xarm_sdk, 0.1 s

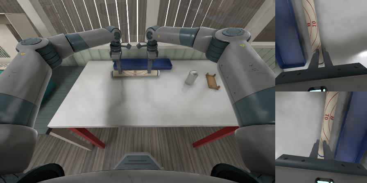R 728 -89 896, 0 0 -100, 100 1 0, 18. L 720 135 896, 0 -1 -100, -100 -1 0, 18. Base. Head 0 49. Camera 133 0 1332, 66 0 -75, 0 -100 0
right.set_servo_cartesian([728.3, -89.1, 895.6, 179.8, -0.2, 90.9])
right.set_gripper_position(119)
left.set_servo_cartesian([720.3, 134.7, 895.7, -179.8, -0.4, -89.3])
left.set_gripper_position(117)
base.move(0.0, 0.0, 0.0)
head.move(0.0, 48.8)

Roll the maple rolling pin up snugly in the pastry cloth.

right.set_servo_cartesian([744.5, -88.8, 892.5, 180.0, -0.2, 90.9])
left.set_servo_cartesian([736.5, 134.8, 892.5, -179.9, -0.4, -89.4])
